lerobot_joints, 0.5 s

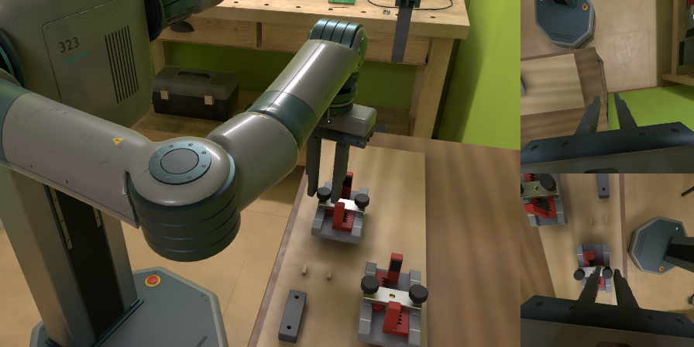R joints 87 4 -82 99 88 -98 1, 513 99 84, 0 0 -100, -100 -6 0, 31. L joints 117 76 -102 108 101 -102 49, 491 501 187, 0 0 -100, -29 96 0, 33. Torso joints 651. Base. Camera 767 -527 608, -42 69 -59, 85 52 -1
{"right_j1.pos": 87.1, "right_j2.pos": 4.3, "right_j3.pos": -82.1, "right_j4.pos": 98.8, "right_j5.pos": 87.9, "right_j6.pos": -97.8, "right_j7.pos": 0.9, "right_grip.pos": 24, "left_j1.pos": 117.4, "left_j2.pos": 76.0, "left_j3.pos": -101.9, "left_j4.pos": 107.9, "left_j5.pos": 100.9, "left_j6.pos": -101.9, "left_j7.pos": 49.4, "left_grip.pos": 26, "t1.pos": 651.1, "forward.pos": 0.0, "left.pos": 0.0, "turn_left.pos": 0.0}

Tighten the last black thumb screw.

{"right_j1.pos": 88.5, "right_j2.pos": 4.6, "right_j3.pos": -82.8, "right_j4.pos": 99.1, "right_j5.pos": 89.1, "right_j6.pos": -96.9, "right_j7.pos": -65.0, "right_grip.pos": 24, "left_j1.pos": 117.9, "left_j2.pos": 75.8, "left_j3.pos": -101.6, "left_j4.pos": 107.6, "left_j5.pos": 101.3, "left_j6.pos": -102.6, "left_j7.pos": 49.4, "left_grip.pos": 26, "t1.pos": 645.4, "forward.pos": 0.1, "left.pos": 0.2, "turn_left.pos": 0.0}
